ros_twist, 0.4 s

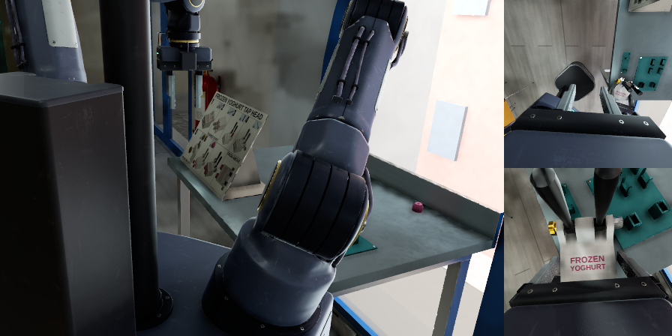R 437 -74 55, 47 27 -84, 50 -87 0, 110. L 403 201 363, 0 -1 -100, 71 -71 0, 46. Base. Camera -426 -328 563, 86 37 -34, 41 -91 4

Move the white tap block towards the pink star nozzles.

right_twist: {linear: {x: 0.028, y: 0.014, z: -0.043}, angular: {x: 0.00, y: 0.00, z: 0.00}}
right_gripper: {position: 0.110}
left_twist: {linear: {x: 0.000, y: 0.000, z: 0.000}, angular: {x: 0.00, y: 0.00, z: 0.00}}
left_gripper: {position: 0.046}
cmd_vel: {linear: {x: 0.000, y: 0.000}, angular: {z: 0.000}}
